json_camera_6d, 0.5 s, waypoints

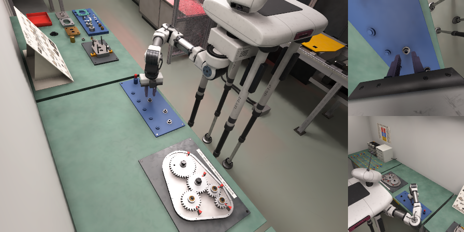R -126 -117 1173, -13 67 73, 95 -13 29, 29. Base. Camera 832, 13 -68 -72
{"arm": {"position": [-0.126, -0.117, 1.173], "rotation": [-0.288, -0.727, 0.623, 0.949, -0.130, 0.287], "gripper": 0.029}, "base": [0.000, 0.000, 0.000]}

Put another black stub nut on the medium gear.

{"arm": {"position": [-0.129, -0.095, 1.199], "rotation": [-0.325, -0.716, 0.618, 0.937, -0.157, 0.312], "gripper": 0.029}, "base": [0.000, 0.000, 0.000]}
